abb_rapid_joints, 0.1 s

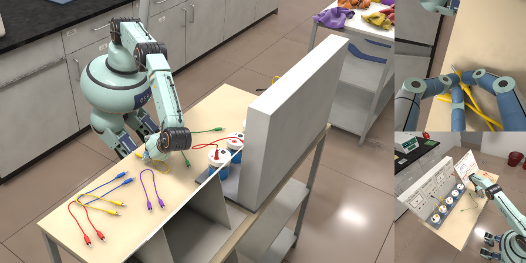R joints 41 67 41 -7 107 -18, 325 -385 14, -65 30 -70, 63 -29 -72, 5, tips 0 -10 144, 11 4 144, -9 2 144. Torso joints 205. Base. Camera 1004 -1303 984, -37 70 -61, 88 48 2
MoveAbsJ [41.0,67.2,41.4,-7.0,107.3,-18.0], vmax, fine, tool0;
g_MoveTo 5.0;
Set_thumb [0.0,-9.9,143.9];
Set_index [11.4,3.9,144.5];
Set_middle [-9.4,1.5,143.7];
Set_torso [205.0];
Set_base [0.0,0.0,0.0];

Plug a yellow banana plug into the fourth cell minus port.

MoveAbsJ [40.8,67.2,41.7,-6.8,107.2,-17.8], vmax, fine, tool0;
g_MoveTo 0.0;
Set_thumb [0.0,-7.7,142.6];
Set_index [2.4,0.9,140.5];
Set_middle [-1.4,0.5,140.7];
Set_base [-0.1,0.0,0.0];
